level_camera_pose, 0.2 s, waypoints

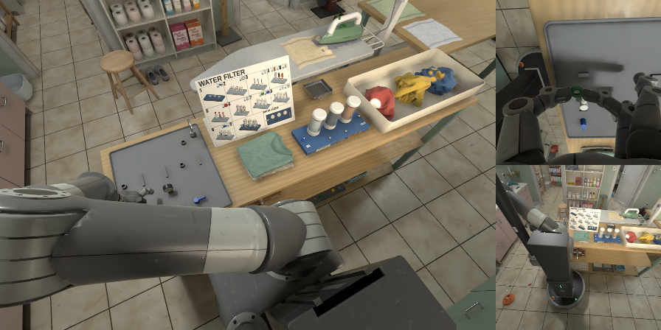R -367 828 255, 13 99 5, -34 0 94, 16, tips 0 -23 158, 30 104 172, 0 16 160, -30 100 173. Base. Head -26 60. Camera 895, 0 87 50, 100 0 0
R408707314513599505466500594016t500500500i500500500m500500500r500500500 B500500500 E500500

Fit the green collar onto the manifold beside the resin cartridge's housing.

R412697310513599505466500594001t500503499i500497502m500496498
